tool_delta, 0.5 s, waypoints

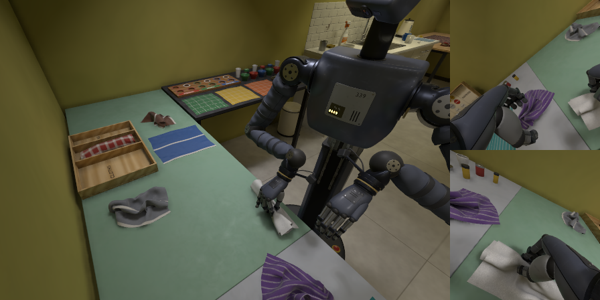R 196 700 524, 9 98 -19, -90 0 -43, 0, tips 16 37 126, 22 54 127, 4 50 126, -13 49 122, -28 90 109. L 310 554 377, -12 99 -7, 84 14 53, 60, tips 15 -9 124, 21 -84 125, 4 -84 125, -13 -85 122, -28 -87 109. Base. Camera 732, 1 61 79, 100 -2 0

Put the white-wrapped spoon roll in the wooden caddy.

R506519482t501521492i499487495m501494497r500500500l500500500 L500500500t500500500i500500500m500500500r500500500l500501500 B500500500
